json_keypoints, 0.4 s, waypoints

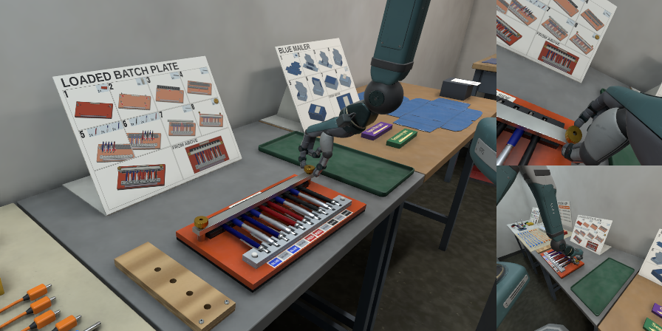R 399 -251 67, 21 11 -97, 55 -83 2, 17, tips 14 24 124, 15 69 125, 6 43 73. Base. Camera 570 596 460, -3 -91 -42, -100 1 5
{"arm": {"points": [374.7, -263.9, 183.5, 389.3, -235.8, 66.3, 409.4, -266.3, 67.2], "thumb": [14.4, 24.4, 124.5], "index": [15.4, 69.0, 125.2], "middle": [6.3, 43.1, 73.2]}, "base": [0.0, 0.0, 0.000]}

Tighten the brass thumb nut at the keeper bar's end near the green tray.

{"arm": {"points": [400.4, -242.7, 187.2, 386.0, -239.4, 66.8, 415.6, -259.6, 68.0], "thumb": [13.8, 23.9, 124.4], "index": [15.3, 68.6, 125.2], "middle": [6.1, 43.2, 74.4]}, "base": [0.0, 0.0, -0.001]}
